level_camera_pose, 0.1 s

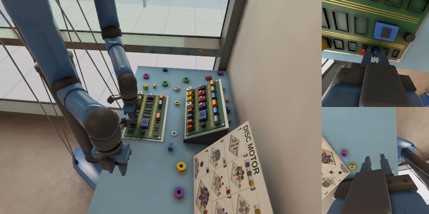R -137 571 287, 0 100 0, -98 0 20, 30. L -139 725 631, 1 100 -1, -11 0 -99, 25. Base. Camera 761, 0 72 70, 100 0 0
R466643322500600500402500520030 L465681408501600499489500401025 B500500500

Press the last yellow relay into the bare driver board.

L465680408
